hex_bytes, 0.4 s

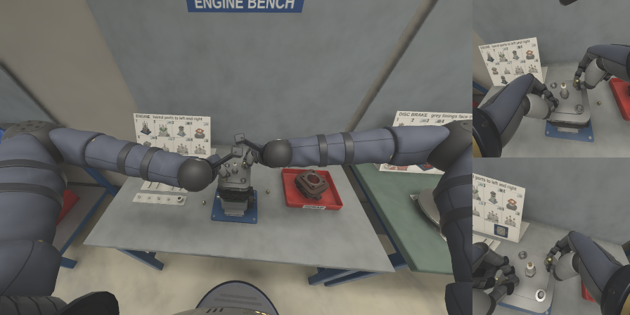R 32 444 399, -41 91 7, 18 0 98, 2, tips 10 35 123, 17 59 125, 7 44 64, -10 41 57, -22 42 51. L -35 441 343, 39 91 14, 33 1 -94, 0, tips 23 -46 120, 17 -53 123, 7 -44 64, -10 -41 57, -22 -41 52. Base. Head 5 46. Camera 706, 0 72 70, 100 0 0

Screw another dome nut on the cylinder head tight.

8008008007D9805884FFF81A7FD7FA80080080080080C7F38008008008008008007F87FB7FE7DA806870FFF7B39B990579F64C9047FE81988D80680C87E800826870800800800800800
